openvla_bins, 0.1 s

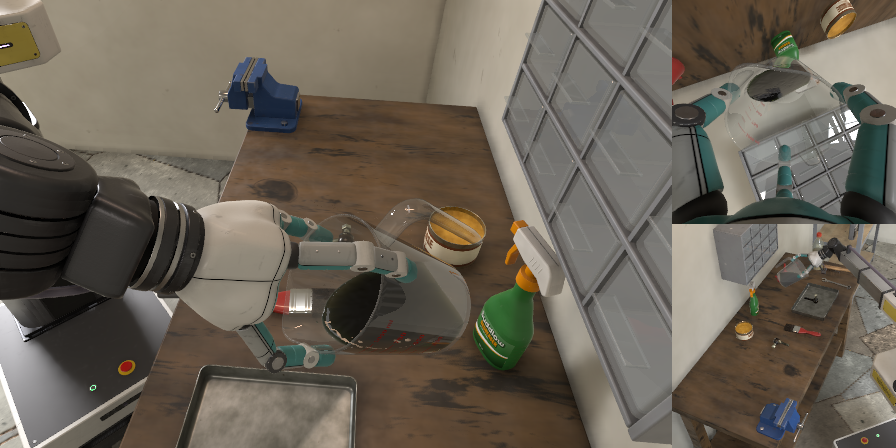R 7 56 384, 73 26 64, 33 -94 0, 110, tips 0 -62 147, 55 33 147, -54 32 147. Camera 604, 4 -72 -69

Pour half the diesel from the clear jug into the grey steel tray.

128 134 133 128 128 128 171 128 128 128 128 128 128 128 128 128
